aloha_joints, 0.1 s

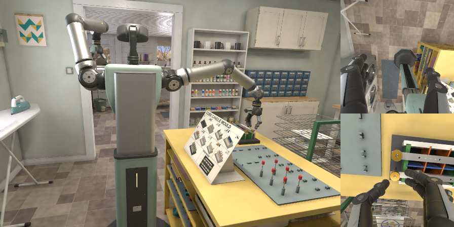R joints 22 111 -85 58 -41 47 51, 89 -870 971, -1 2 -100, 99 16 0, 34, tips 0 -27 145, 23 25 146, 0 25 147, -23 102 129. L joints 161 17 -144 86 -84 65 -142, 507 224 1361, 0 0 -100, 0 -100 0, 126, tips 0 76 145, 23 -74 147, 0 -74 147, -23 -74 147. Torso joints 784. Base. Camera -1139 54 1432, 94 -23 -26, -23 -97 3
[2.808, 0.302, -2.517, 1.498, -1.460, 1.137, -2.477, 1.00, 0.000, 0.076, 0.145, 0.023, -0.074, 0.147, 0.000, -0.074, 0.147, -0.023, -0.074, 0.147, 0.380, 1.939, -1.478, 1.008, -0.714, 0.820, 0.886, 0.27, 0.000, -0.027, 0.145, 0.023, 0.025, 0.146, 0.000, 0.025, 0.147, -0.023, 0.102, 0.129, 0.784, 0.000, 0.000, 0.000]

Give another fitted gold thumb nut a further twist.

[2.808, 0.301, -2.517, 1.497, -1.460, 1.138, -2.477, 1.00, 0.000, 0.076, 0.145, 0.023, -0.074, 0.147, 0.000, -0.074, 0.147, -0.023, -0.074, 0.147, 0.282, 1.949, -1.476, 1.031, -0.580, 0.853, 0.621, 0.27, 0.000, -0.027, 0.145, 0.023, 0.026, 0.146, 0.000, 0.025, 0.147, -0.023, 0.102, 0.130, 0.784, 0.000, 0.000, 0.000]
